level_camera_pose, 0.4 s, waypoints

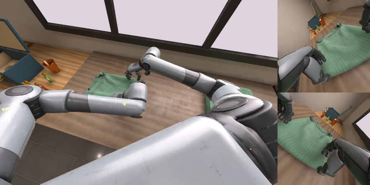R -34 538 453, 0 100 0, -96 0 26, 44, tips 17 17 124, 26 77 125, 6 77 124, -15 77 121. L -100 538 258, 0 100 0, 96 0 -26, 43, tips 17 -17 123, 26 -77 125, 6 -77 124, -15 -77 121. Base. Head -22 58. Camera 614, 0 85 53, 100 0 0
R492635363500600500404500526044t500500500i500500500m500500500r500500500 L475635314500600500596500474043t500500500i500500500m500500500r500500500 B500500500 E500500

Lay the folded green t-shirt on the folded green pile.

R492647363500600500404500526044 L476647315500600500596500474043
